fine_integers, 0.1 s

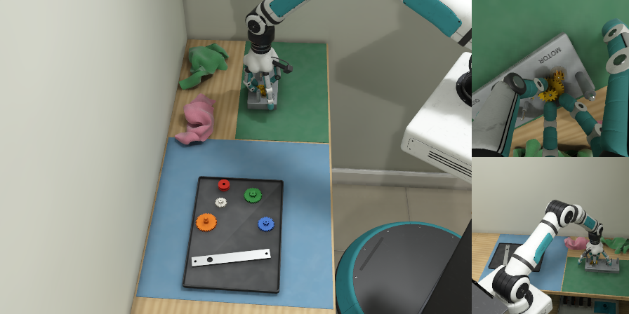R 681 43 54, 0 1 -100, 81 58 0, 23, tips 0 -19 147, 92 -30 144, 11 17 147, -12 15 147, -92 -30 144. Camera -72 1106 1307, 40 -49 -78, -80 -60 -3
68085,4290,5385,-14330,-27905,-54,2298,0,-1899,14699,9189,-2973,14357,1127,1674,14735,-1159,1544,14669,-9180,-2983,14403

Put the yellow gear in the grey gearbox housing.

68082,4305,5377,-14330,-27906,-55,2482,0,-2100,14649,11054,-3624,13134,1227,1675,14637,-1260,1694,14617,-10908,-3542,13281
